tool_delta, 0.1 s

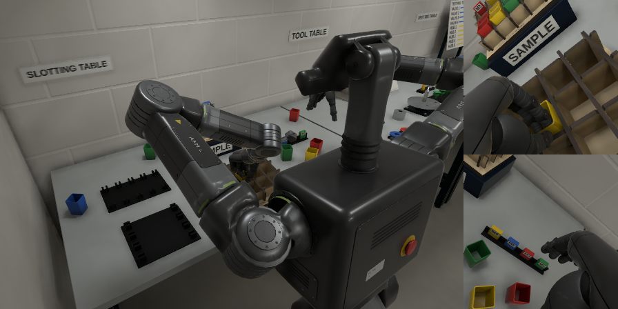R 320 430 974, 0 100 0, -54 0 84, 96, tips 15 -12 123, 21 106 124, 4 106 125, -13 107 122, -28 104 102. L 42 559 761, -3 100 4, 54 4 -84, 0, tips 15 -39 124, 23 -52 125, 6 -52 125, -10 -43 56, -22 -42 51. Base. Camera 634, -1 53 85, 100 1 0

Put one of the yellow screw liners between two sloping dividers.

R500500500 L500501506496501500501t501488496i499506498m500506498r500500500l501500500 B500500500
